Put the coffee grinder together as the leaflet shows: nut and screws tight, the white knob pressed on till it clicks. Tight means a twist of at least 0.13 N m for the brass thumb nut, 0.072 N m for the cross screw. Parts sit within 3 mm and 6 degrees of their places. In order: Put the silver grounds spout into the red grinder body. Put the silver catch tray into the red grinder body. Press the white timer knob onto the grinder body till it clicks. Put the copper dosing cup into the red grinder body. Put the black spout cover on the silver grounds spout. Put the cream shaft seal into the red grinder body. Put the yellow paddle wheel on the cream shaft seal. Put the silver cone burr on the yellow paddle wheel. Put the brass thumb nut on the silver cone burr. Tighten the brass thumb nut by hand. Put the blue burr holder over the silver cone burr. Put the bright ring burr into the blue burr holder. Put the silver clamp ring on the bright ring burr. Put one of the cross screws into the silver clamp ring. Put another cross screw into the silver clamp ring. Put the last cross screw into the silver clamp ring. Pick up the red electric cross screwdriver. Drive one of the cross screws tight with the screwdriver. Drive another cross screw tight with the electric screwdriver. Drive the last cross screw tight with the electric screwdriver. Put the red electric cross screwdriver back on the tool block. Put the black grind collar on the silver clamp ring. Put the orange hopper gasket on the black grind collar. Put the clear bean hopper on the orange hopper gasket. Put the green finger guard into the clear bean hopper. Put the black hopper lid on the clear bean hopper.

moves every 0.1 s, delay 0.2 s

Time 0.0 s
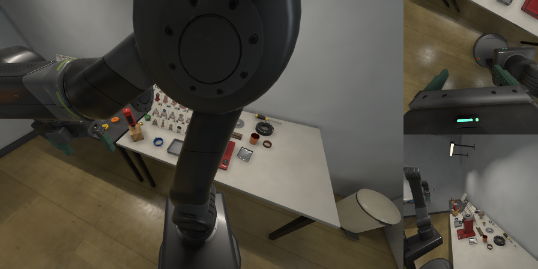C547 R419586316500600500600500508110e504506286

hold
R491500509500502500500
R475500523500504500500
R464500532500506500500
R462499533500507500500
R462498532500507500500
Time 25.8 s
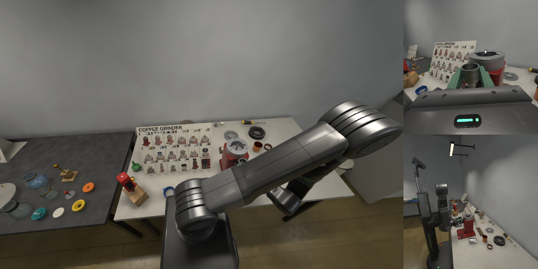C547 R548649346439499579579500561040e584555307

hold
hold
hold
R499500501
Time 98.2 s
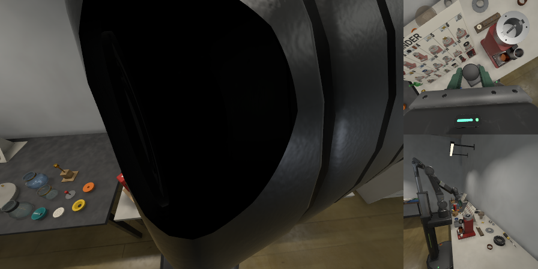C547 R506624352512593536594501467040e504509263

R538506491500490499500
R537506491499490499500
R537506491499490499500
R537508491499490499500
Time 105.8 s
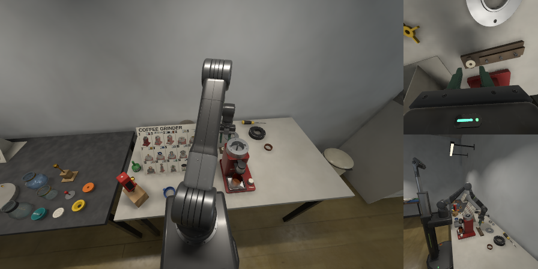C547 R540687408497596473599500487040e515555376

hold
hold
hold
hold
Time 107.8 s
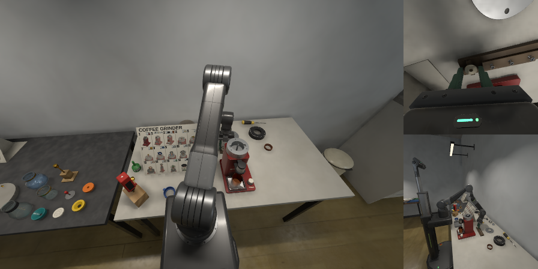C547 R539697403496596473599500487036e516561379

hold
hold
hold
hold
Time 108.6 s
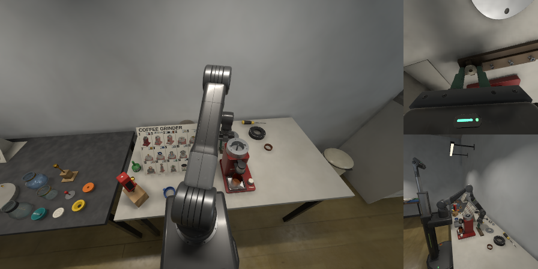C547 R539697403496596473599500487029e516561379

R501476506
R501465509
R502458511
R502454512
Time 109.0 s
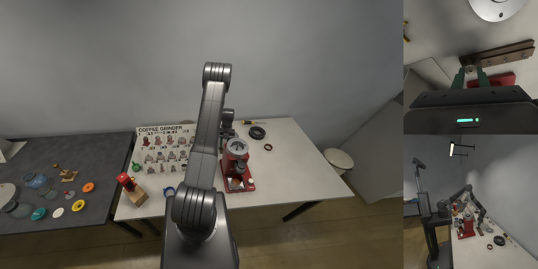C547 R540688406496596473599500487029e515556376

R501454510
R501454506
R501454500
R501454496
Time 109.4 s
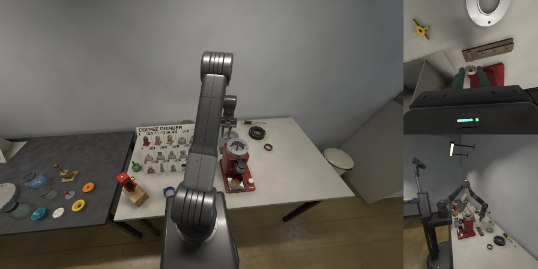C547 R541668411496596473599500487029e513545368

R501454493
R502454492
R502455491
R502457487
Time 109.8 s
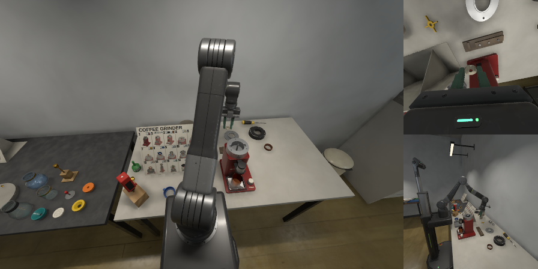C547 R541648409496596473599500487029e512534358

R503462480
R504475469
R506489460
R507496454
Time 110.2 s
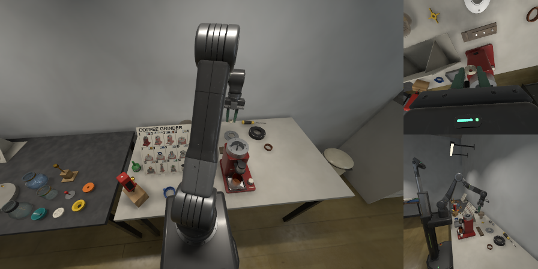C547 R543632400496596473599500487029e511524346

R508497452
R507498453
R506502455
R503509463
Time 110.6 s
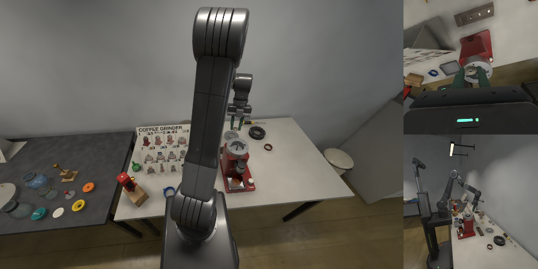C547 R546631382496596473599500487029e511519336

R501515474
R500516485
R500514493
R499508498
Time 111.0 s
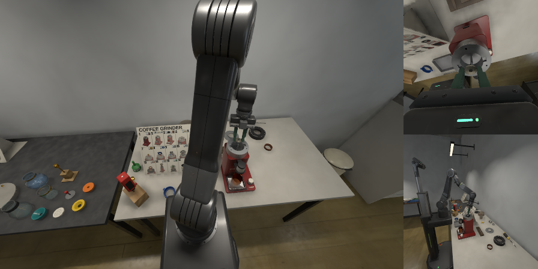C547 R547637368496596473599500487029e512515329

R499502499
hold
hold
R500500499
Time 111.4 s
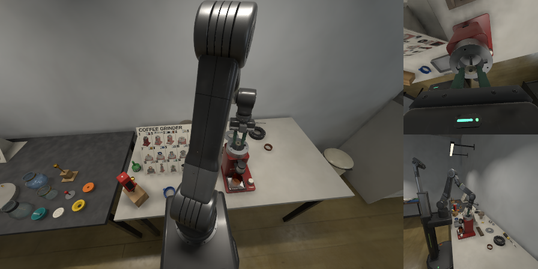C547 R547639367496596473599500487029e512516331

R500501499
R500502498
R500503498
R500503499
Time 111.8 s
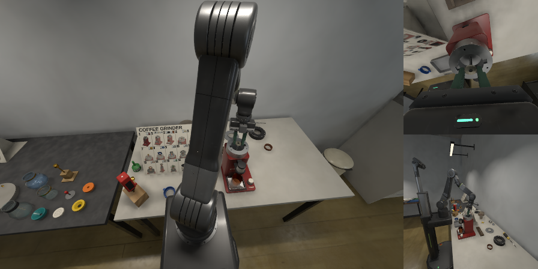C547 R548639367496596473599500487029e512516331

R499503499
R499503499
R500504499
R500506499
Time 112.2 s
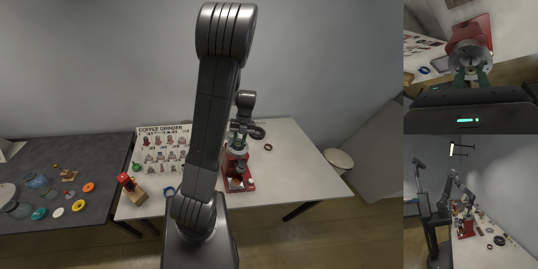C547 R548641367496596473599500487029e513517332

R499507499
R499508499
R499508499
R499507499
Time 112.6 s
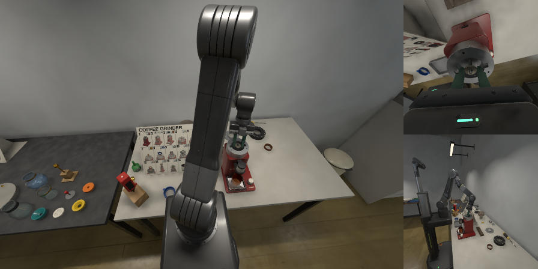C547 R548644367496596473599500487029e514517333

R500505499
R500503499
hold
R499499499
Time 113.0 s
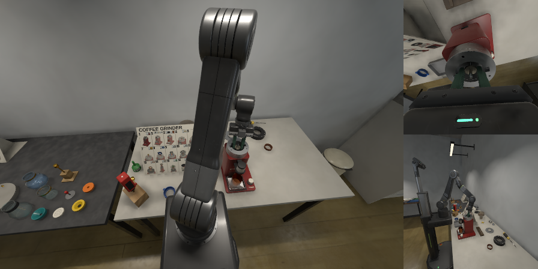C547 R548647367496596473599500487029e515519336

hold
R499499499500500500506
hold
hold
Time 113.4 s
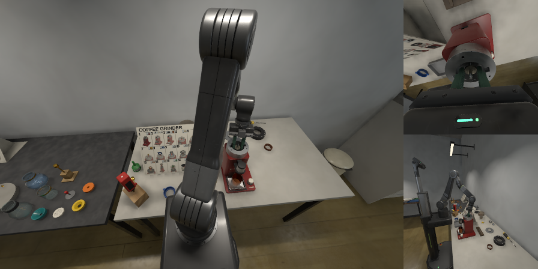C547 R548647367496596473599500487029e514519336

hold
hold
hold
hold
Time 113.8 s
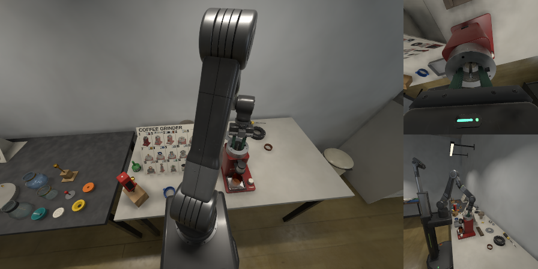C547 R548647367496596473599500487035e514519336

hold
hold
hold
R499487502
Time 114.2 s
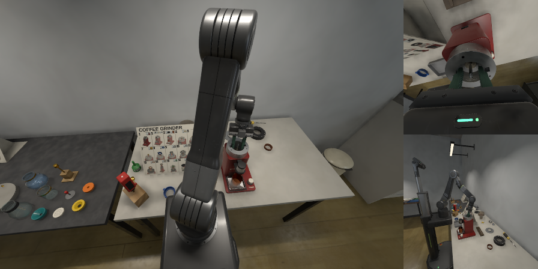C547 R548647367496596473599500487035e514519336

R499474506501499500500
R498467514503495501500
R497465522505492501500
R495472529506489502500
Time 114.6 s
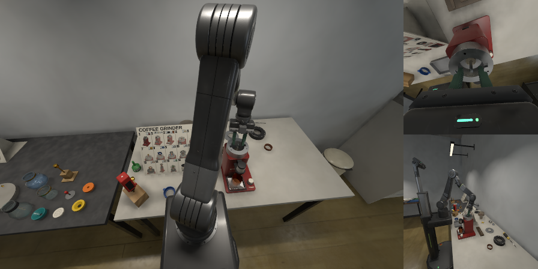C547 R548640369497596474599500489035e513517333

R491482534505486502500
R489495537505484502500
R488503538504484502500
R488506538504484502500
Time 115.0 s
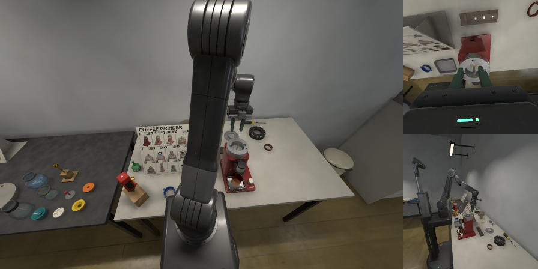C547 R544629385498598482599504511035e509516331

R487505538504484501500
R486504537504484501500
R486504537505484502500
R486505537505484502500
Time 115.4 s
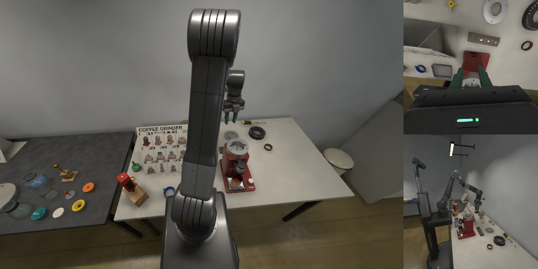C547 R539632402500599487593505535035e507520341

R486506537504484502500
R485507536504484502500
R484510533504485501500
R480521525504488501500
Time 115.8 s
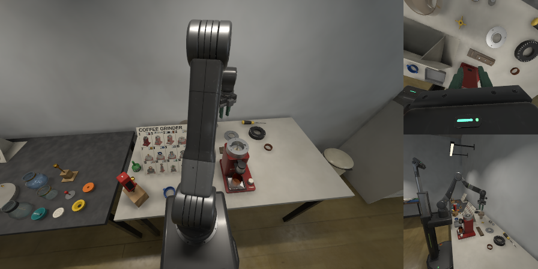C547 R533634417500600492583505555035e506525348

R477532517503491501500
R475536511502493500500
R473536508502493500500
R472535507502493500500
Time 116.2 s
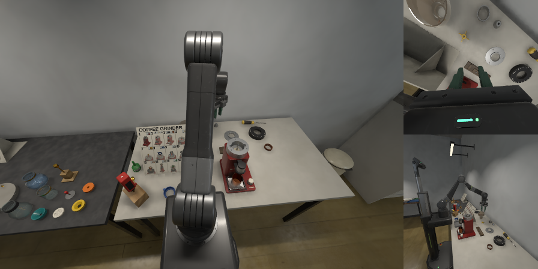C547 R523647428500600496572503570035e501533359

R474535508502493500500
R476537508503493500500
R478539506502493500500
R485542503501496500500
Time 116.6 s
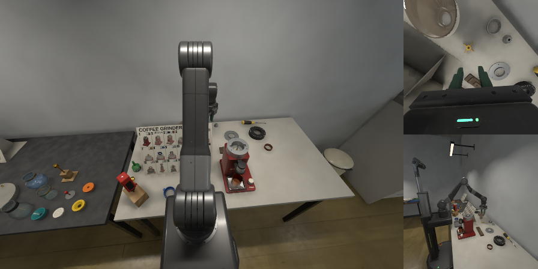C547 R512664432500600499564501577035e496541367

R493544502
R500540500
R502533498
R502523498
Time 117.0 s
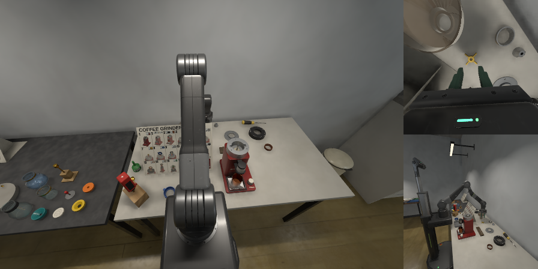C547 R508683433500600500561500579035e493553376

R501515500
R501507500
hold
hold
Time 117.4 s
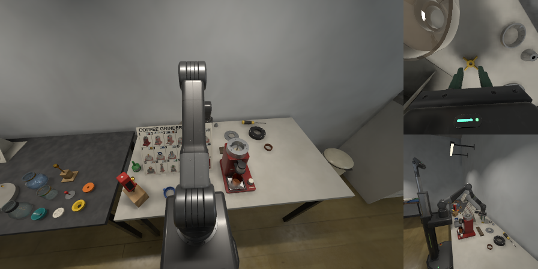C547 R508691433500600500561500579035e494558379

hold
R499504499500500500503
R499510499
R500514499
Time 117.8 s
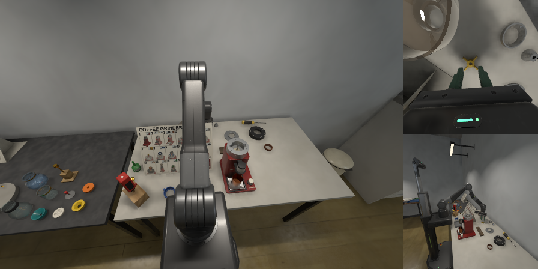C547 R508691433500600500561500579035e493558380

R500516499
R500515498501500500496
R500512498
R500509499
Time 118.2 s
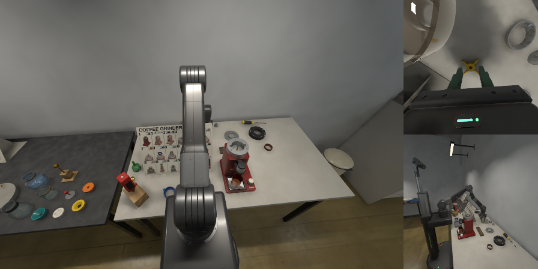C547 R508698433500600500561500579038e493563382

R500507500500500500506
hold
hold
hold
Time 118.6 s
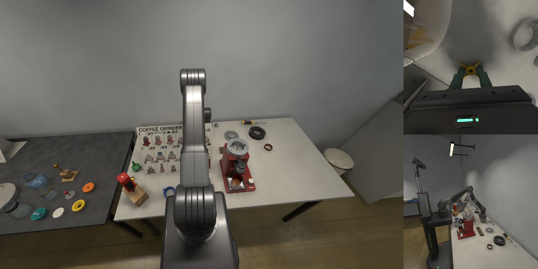C547 R508702433500600500561500579034e493566383

R499499499
hold
hold
hold
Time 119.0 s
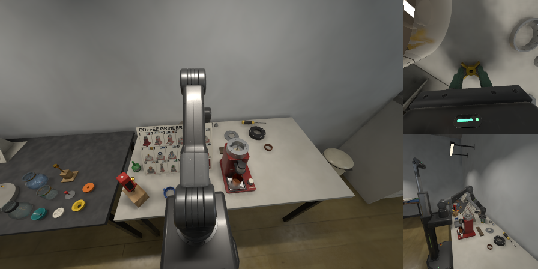C547 R508702433500600500561500579034e493566383

R500499499500500500489
hold
hold
hold
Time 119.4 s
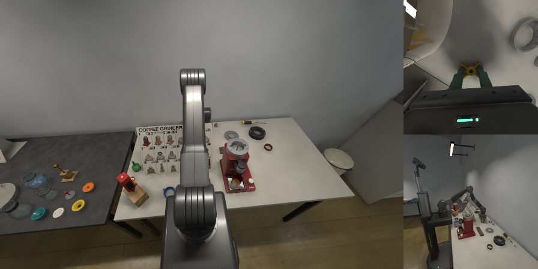C547 R508701433500600500561500579030e493565383

R500499499500500500497
hold
hold
hold
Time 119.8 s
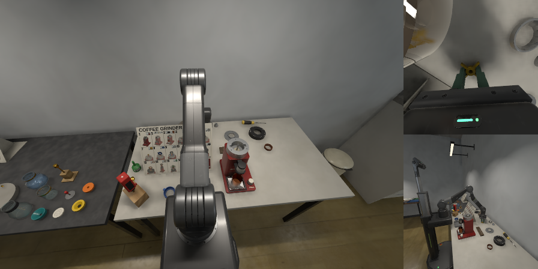C547 R508701433500600500561500579024e493565383

hold
hold
R500488500
R500475500
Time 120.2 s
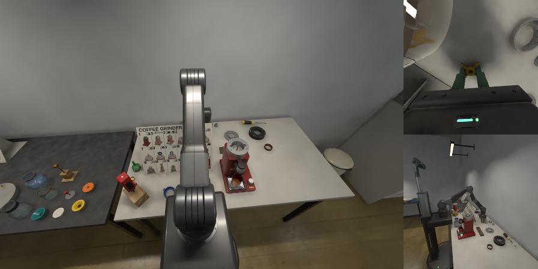C547 R508701433500600500561500579024e493565383

R500462499
R500456499
R501453499
R503454498
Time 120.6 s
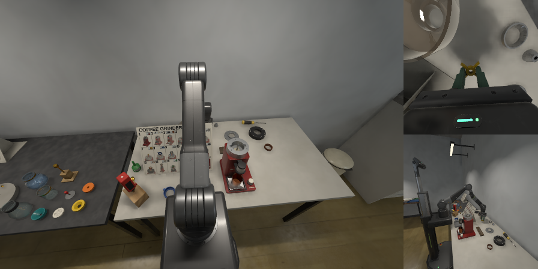C547 R508687433500600500561500579024e493555377

R508455496
R513457493
R519459492500501500500
R523459491
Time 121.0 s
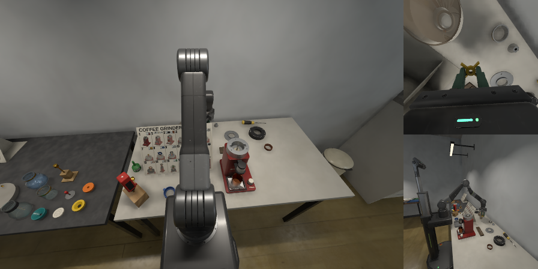C547 R511669432500600501561500579024e495545370

R523459491500501500500
R522459491500501500500
R522459491
R522460490499501500500
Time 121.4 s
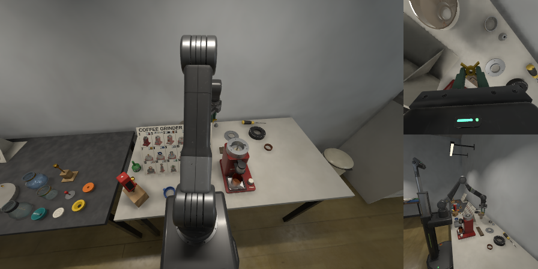C547 R522649428500600501562500578024e501532358

R521464485
R521470478500501500500
R518481468
R515492459
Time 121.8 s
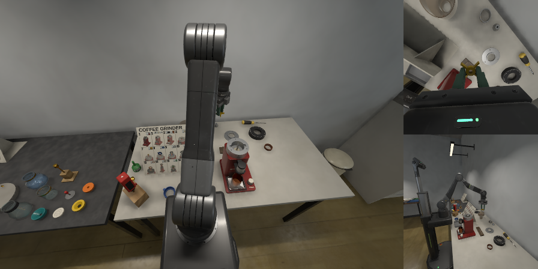C547 R531633422499600500563500578024e505525347

R513497455
R512497454
R512497454
R513497454
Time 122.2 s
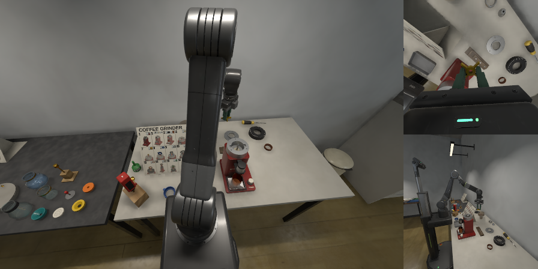C547 R538631403499600501563500577024e506517335

R514497455
R513497456
R512498456
R511502457
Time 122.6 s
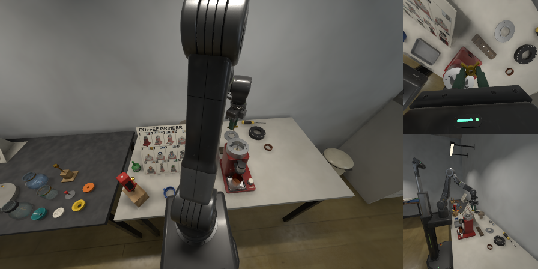C547 R543630383499600501563500577024e507512322

R509509466
R506516476
R503518487
R500515496
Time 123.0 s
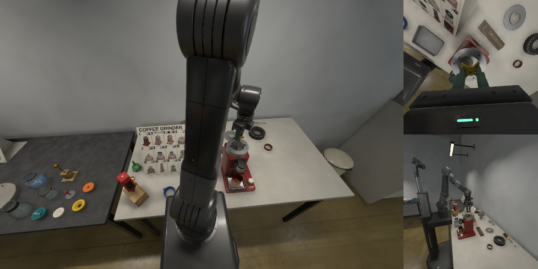C547 R548634369499600501563500577024e508510316

R499509499
hold
hold
hold
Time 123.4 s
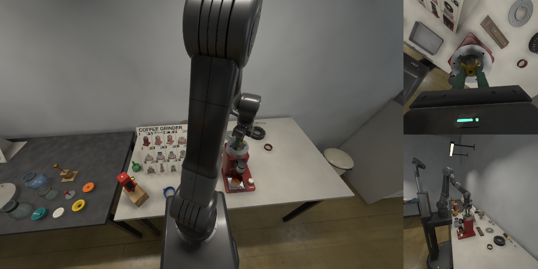C547 R548638367499600500563500577024e509511318

R499500501
hold
R500501501
hold
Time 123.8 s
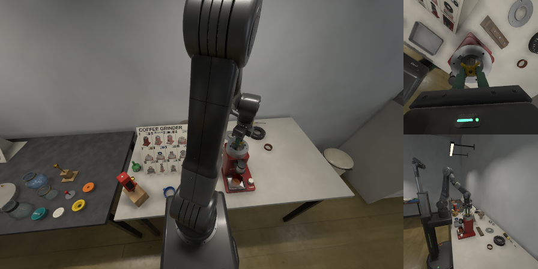C547 R548638368499600500563500577024e509511319

R500502500
R499502500
R499503499
R499503499
